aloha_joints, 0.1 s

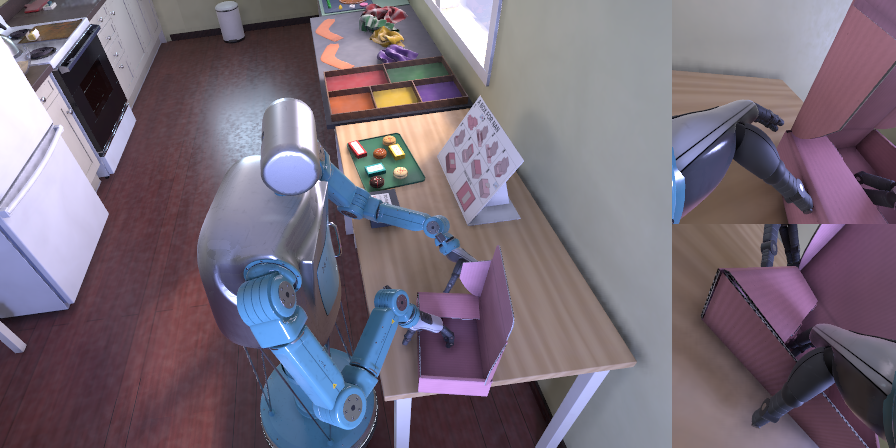R joints 30 22 -65 112 0 -87 59, 394 -61 18, -3 -8 -100, 99 12 -3, 96, tips 16 -13 123, 21 106 124, 1 106 125. L joints 24 22 -28 88 63 -43 33, 518 66 74, -7 -84 -53, -99 1 12, 96, tips 9 18 120, 21 -106 124, 4 -106 125. Torso joints 345. Base. Camera 314 -747 1166, -14 70 -70, 99 10 -9
[0.416, 0.389, -0.482, 1.530, 1.102, -0.750, 0.582, 1.00, 0.009, 0.018, 0.120, 0.021, -0.106, 0.124, 0.004, -0.106, 0.125, 0.529, 0.380, -1.135, 1.954, -0.007, -1.526, 1.025, 1.00, 0.016, -0.013, 0.123, 0.021, 0.106, 0.124, 0.001, 0.106, 0.125, 0.345, 0.000, 0.000, 0.000]

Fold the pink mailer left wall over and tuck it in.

[0.415, 0.369, -0.488, 1.527, 1.064, -0.744, 0.625, 0.96, 0.026, 0.006, 0.125, 0.021, -0.106, 0.124, 0.004, -0.106, 0.125, 0.529, 0.374, -1.130, 1.929, 0.041, -1.521, 1.010, 0.90, 0.016, -0.012, 0.123, 0.022, 0.106, 0.124, 0.005, 0.091, 0.128, 0.345, 0.000, 0.000, 0.000]
